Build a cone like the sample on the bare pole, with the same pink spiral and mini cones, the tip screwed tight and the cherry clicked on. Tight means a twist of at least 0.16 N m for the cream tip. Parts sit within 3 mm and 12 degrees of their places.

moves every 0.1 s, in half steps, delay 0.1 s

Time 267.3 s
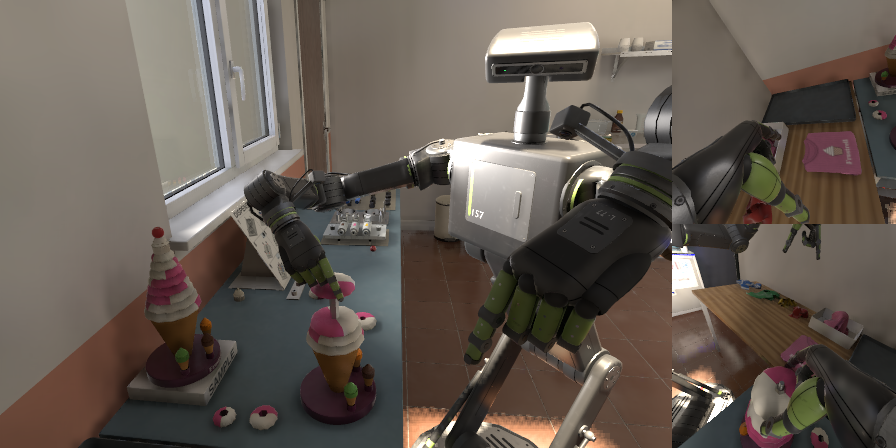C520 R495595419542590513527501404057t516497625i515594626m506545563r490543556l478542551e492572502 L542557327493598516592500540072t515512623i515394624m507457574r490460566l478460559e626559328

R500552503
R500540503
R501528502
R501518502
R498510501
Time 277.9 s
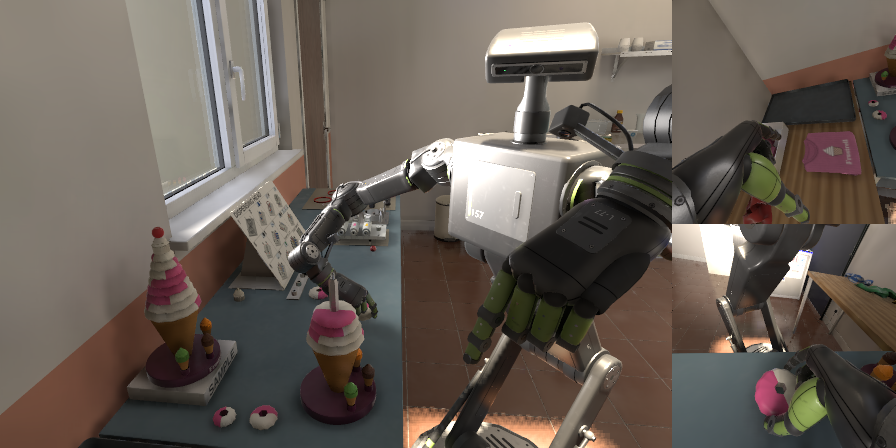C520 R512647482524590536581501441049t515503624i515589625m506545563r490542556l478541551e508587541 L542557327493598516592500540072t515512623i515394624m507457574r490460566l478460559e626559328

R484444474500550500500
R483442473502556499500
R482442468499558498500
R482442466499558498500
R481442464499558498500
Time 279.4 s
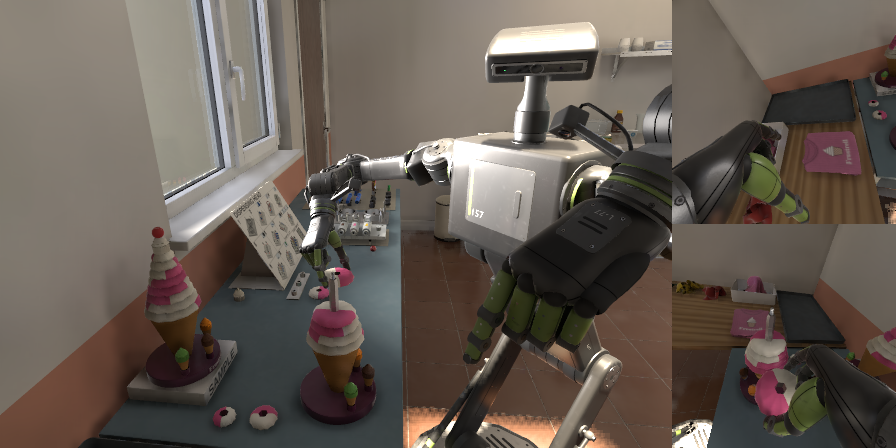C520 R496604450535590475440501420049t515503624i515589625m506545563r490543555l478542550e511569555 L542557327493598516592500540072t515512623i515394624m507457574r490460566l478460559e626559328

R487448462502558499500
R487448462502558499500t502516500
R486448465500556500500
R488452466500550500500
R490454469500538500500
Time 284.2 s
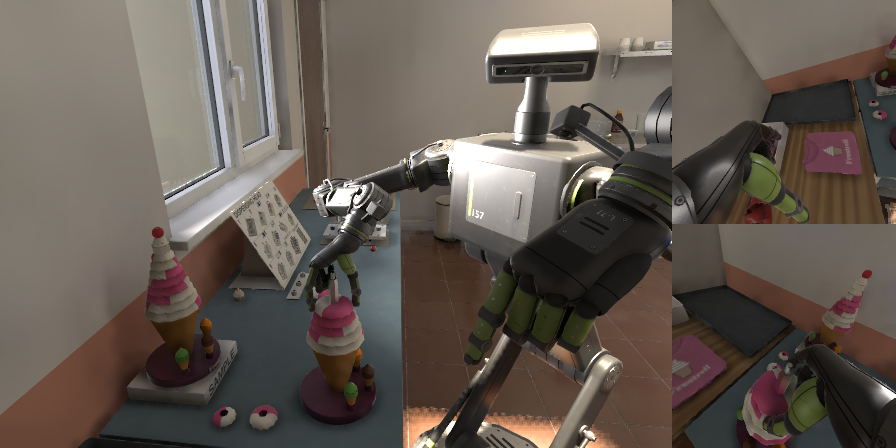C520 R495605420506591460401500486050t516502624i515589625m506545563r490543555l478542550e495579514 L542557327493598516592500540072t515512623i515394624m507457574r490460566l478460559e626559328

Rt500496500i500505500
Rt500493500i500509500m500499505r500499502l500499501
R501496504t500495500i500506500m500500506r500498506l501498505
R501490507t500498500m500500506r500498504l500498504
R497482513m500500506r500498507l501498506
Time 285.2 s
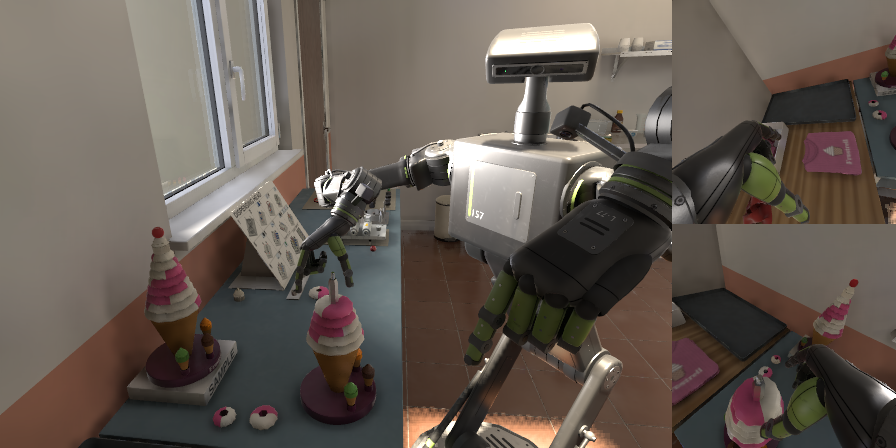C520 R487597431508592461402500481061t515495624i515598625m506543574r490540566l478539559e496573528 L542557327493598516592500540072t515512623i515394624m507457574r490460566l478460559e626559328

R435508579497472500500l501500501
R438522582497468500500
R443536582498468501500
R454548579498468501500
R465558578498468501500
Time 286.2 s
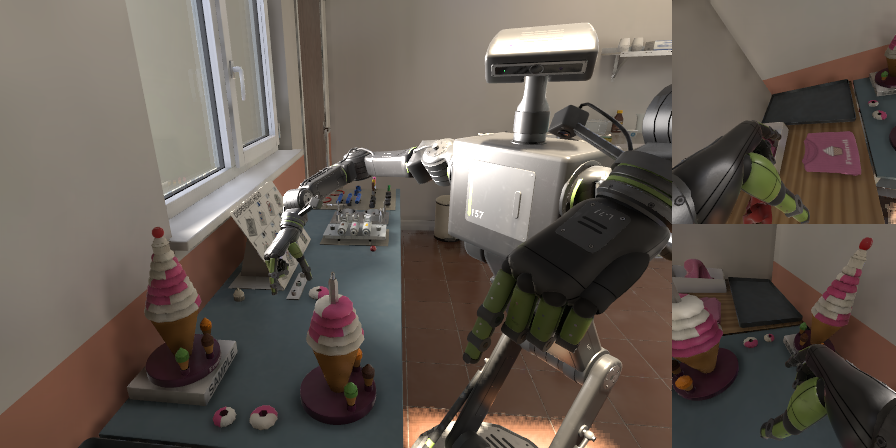C520 R469623473530591470428501431061t515495624i515598625m506543574r490540566l479539560e518565563 L542557327493598516592500540072t515512623i515394624m507457574r490460566l478460559e626559328

R506558573501470502500
R509554580501470502500
R513550588500468500500
R513540595500466500500
R513530598500468500500
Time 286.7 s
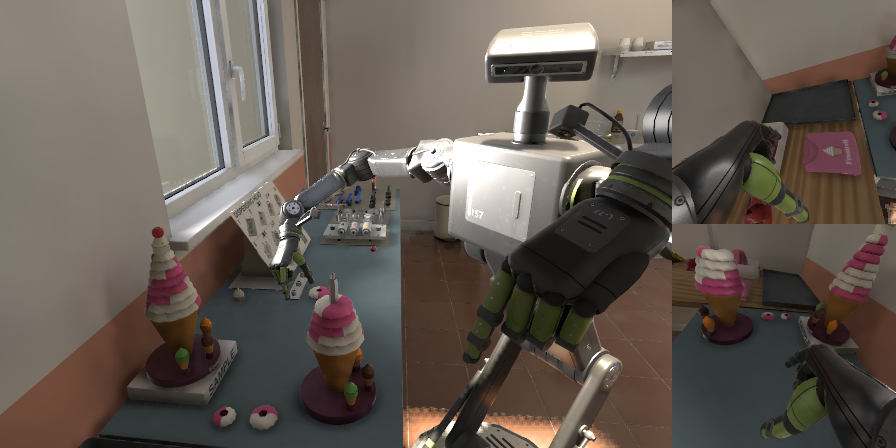C520 R471636494537590479448501415061t515495624i515598625m506543574r490540566l479539560e521566565 L542557327493598516592500540072t515512623i515394624m507457574r490460566l478460559e626559328

R513520601500468500500
R513512601500468500500
R513506595501470502500
R514504587501476502500
R512502568500486500500
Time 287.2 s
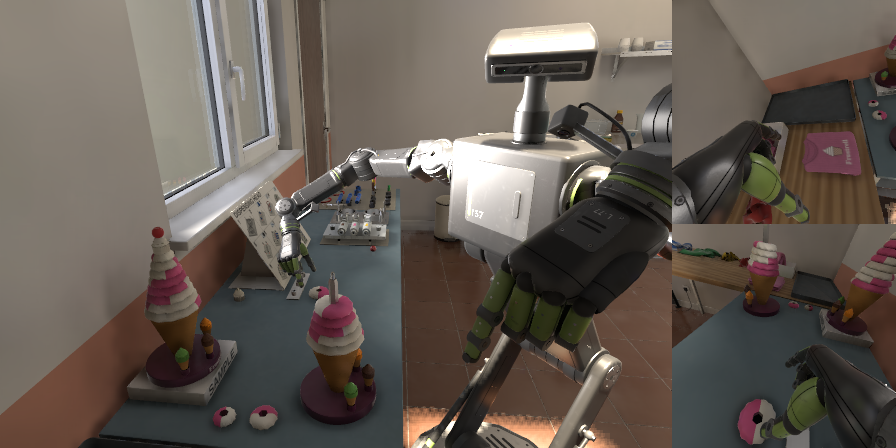C520 R475641524541590490476500403061t515495624i515598625m506543574r490540566l479539560e523566567 L542557327493598516592500540072t515512623i515394624m507457574r490460566l478460559e626559328

R511502551502492499500
R508504529
R506506511
R504504502
hold
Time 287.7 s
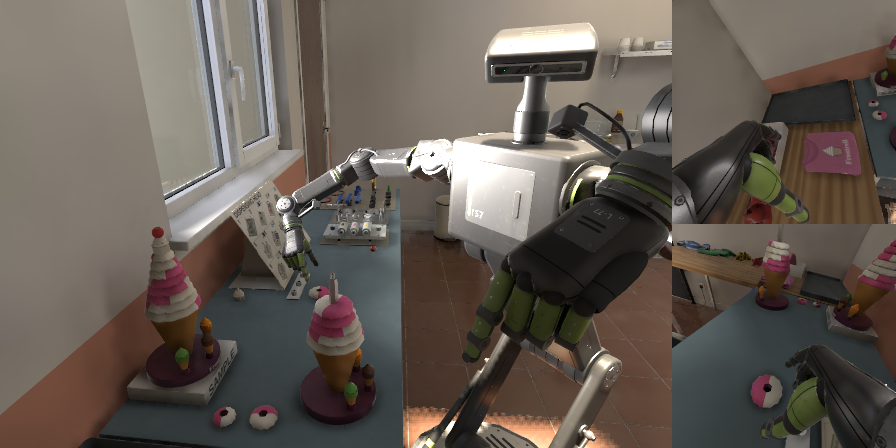C520 R476642531542590492479501402061t515495624i515598625m506543574r490540566l479539560e523566567 L542557327493599516592500540072t515512623i515394624m507457574r490460566l478460559e626559328

R503500500
hold
R503498500
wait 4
R504496499
hold
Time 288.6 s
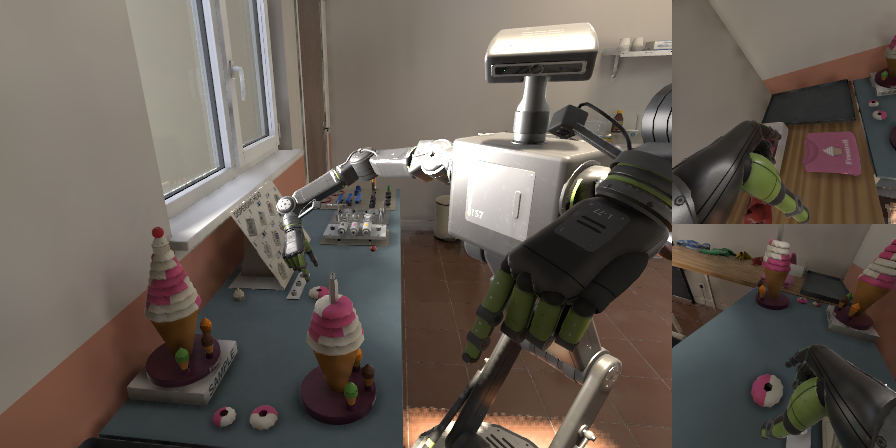C520 R476642531542590492479501402061t515495624i515598625m506543574r490540566l479539560e523566567 L542557327493599516592500540072t515512623i515394624m507457574r490460566l478460559e626559328

hold
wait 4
R505502496t500504500i500496500
R509508492t500505501i500495501m500500499l500500499
R514516486t499503500i500497500m500501500l500499500
R516522482t499505501i500495501m500500499l500500499
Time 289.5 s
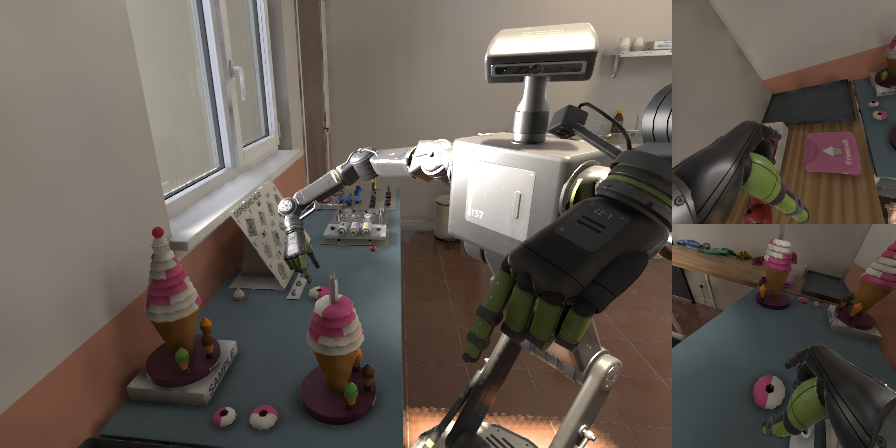C520 R478644530543590492479501402055t516499625i515595626m506543574r490540566l479539559e523566567 L542557327493599516592500540072t515512623i515394624m507457574r490460566l478460559e626559328

R520530481t500499500i500502500m500500501l500500501e499504498
R520538481t500504500i500496500m500500499r500500499l500500499e496506495
R513538487t500509500i500491500m500500497r500500497l500500498
R506534492t501514500i501486500l501500497
R503526497t500495499i500505499m500500502r500500501l500500501
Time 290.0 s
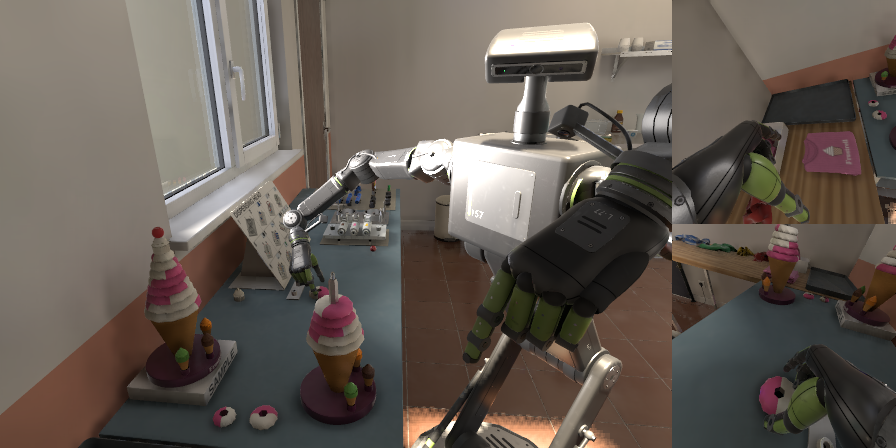C520 R482654525543590492479501402040t515509625i515584626m506544571r490540563l479539557e522569566 L542557327493599516592500540072t515512623i515394624m507457574r490460566l478460559e626559328

R503520500i500510499m500500503
R501514502l500500502
R501510502
Rt500499500
hold
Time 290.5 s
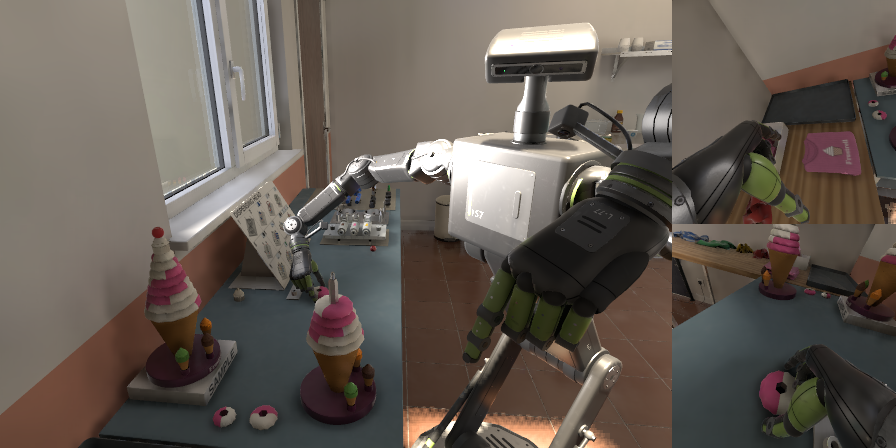C520 R482658525543590492479501402054t516500624i515594625m506544574r490540566l479539559e522572564 L542557327493598516592500540072t515512623i515394624m507457574r490460566l478460559e626559328

hold
hold
R503500500t499506500i500494500
hold
Rt499506500i500494500
Rt499506500i500494500
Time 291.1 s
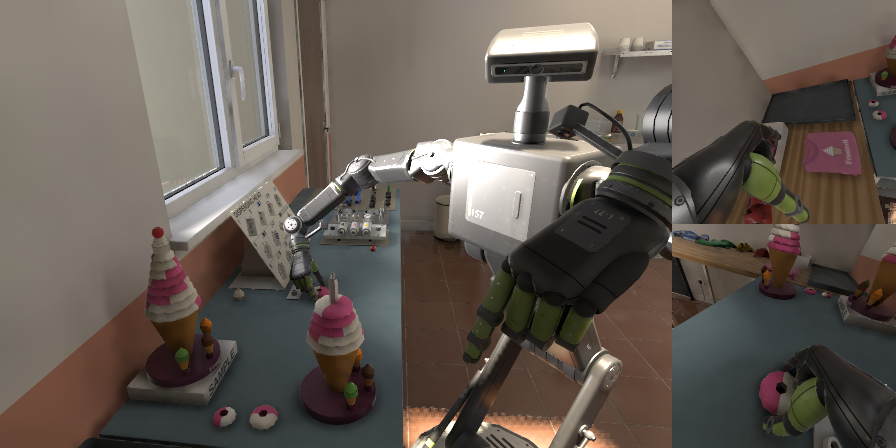C520 R482658525543590492479501402048t516503624i515589625m506544574r490540566l479539559e522572564 L542557327493599516592500540072t515512623i515394624m507457574r490460566l478460559e626559328

R503500500t499506500i500494500
Rt499507500i500494500
Ri500494500
Rt499503500i500497500
Rt499509500i500492500m500500498r500500499l500500499
Rt499515500i500487499m500500497r500500497l501500497
Rt500517500i501485499m500500497
Rt500517499i501485499m500500497r500500497l501501497
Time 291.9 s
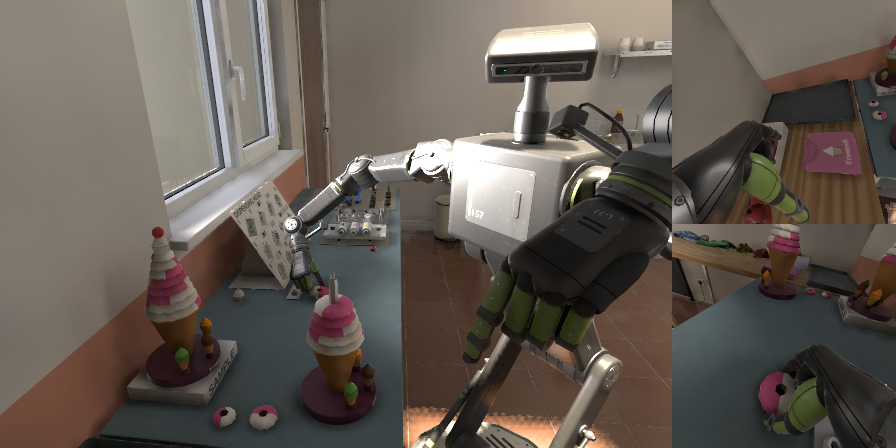C520 R482658525542590492479501402042t516507624i515583625m506544573r490540564l479539558e522572564 L542557327493598516592500540072t515512623i515394624m507457574r490460566l478460559e626559328

R503500500m500500497r500500497l501500498
Rt499517499m500500497l500500498
Rm500500497r500500497l500500498
hold
Rm500500497r500501497l500501498
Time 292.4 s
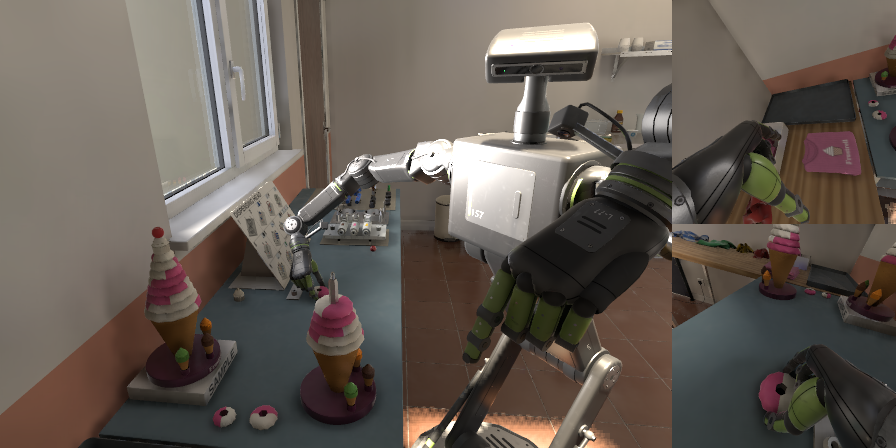C520 R482658525543590492479501402041t516508624i515583625m506544567r490540559l479540553e522572565 L542557327493598516592500540072t515512623i515394624m507457574r490460566l478460559e626559328

hold
R502494499m500500497l500501498
R501484494m500501498r499501499
R495470481
R491460466
R487454446500498500500t501516499i501484498r500501499l500501499
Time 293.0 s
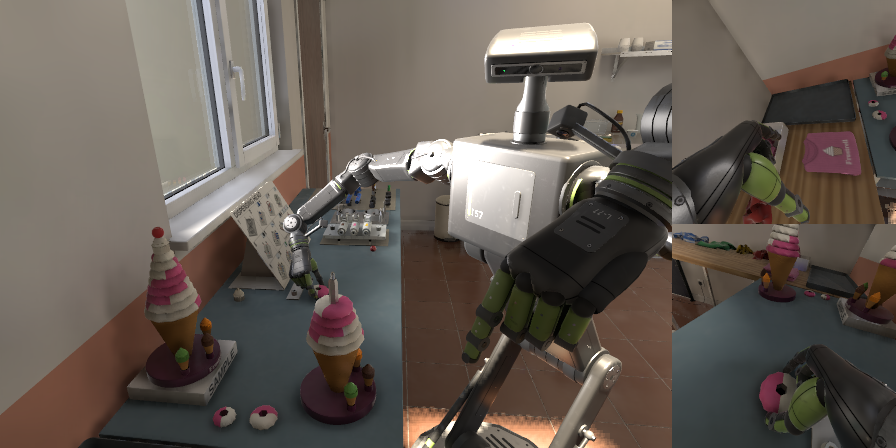C520 R481654522542590492479501402041t515508624i515583625m506545563r490541557l478541551e522570565 L542557327493599516592500540072t515512623i515394624m507457574r490460566l478460559e626559328

R483448429498496501500
R478448417498492501500
R476448411500490500500
R479450408499490498500
R482450409500490500500
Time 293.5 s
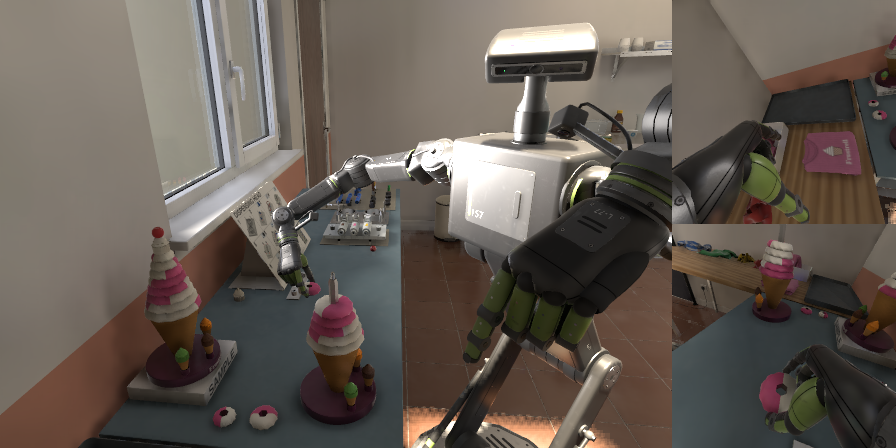C520 R475642504542590494485501401041t515508624i515583625m506545563r490542556l478542551e517571561 L542557327493599516592500540072t515512623i515394624m507457574r490460566l478460559e626559328

R482448409500488500500
R482446409500488500500e457508445
R486446411500490500500e457504442
R490444412498490501500e459500440
R495442411498490501500t502516499i501485499m500500499r500501500
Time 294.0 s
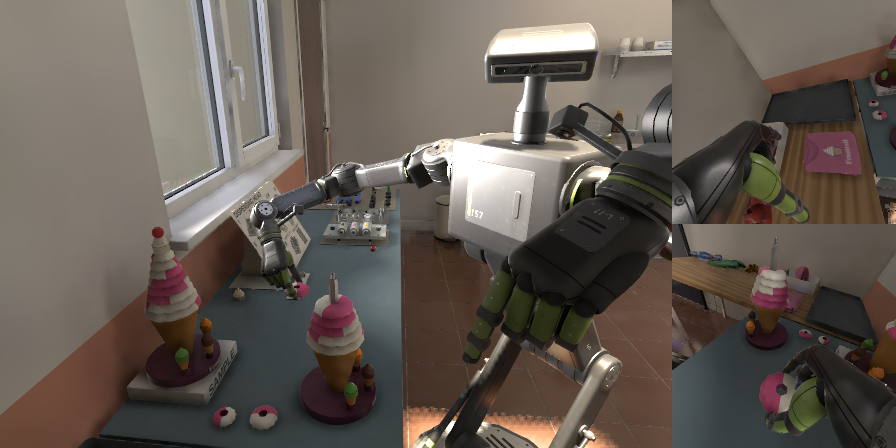C520 R470628479543590499495501400041t515508624i515583625m506545563r490542556l478542551e506575547 L542557327493599516592500540072t515512623i515394624m507457574r490460566l478460559e626559328

R496440413500490500500
R500436415500490500500
R504434417500490500500
R509432420498490501500
R513432422498490501500
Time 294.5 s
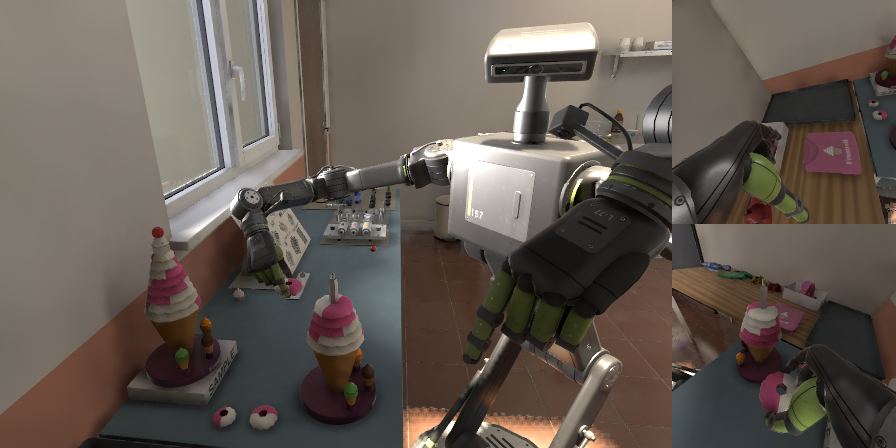C520 R469610452543590503505501400041t516508624i515583625m506545562r490543556l478542550e495572525 L542557327493598516592500540072t515512623i515394624m507457574r490460566l478460559e626559328

R518432421500490500500e476470427
R521434421500490500500e480468426
R528434423500488500500e486468426
R532436422500490500500e489468424
R537440426500490500500e494470427
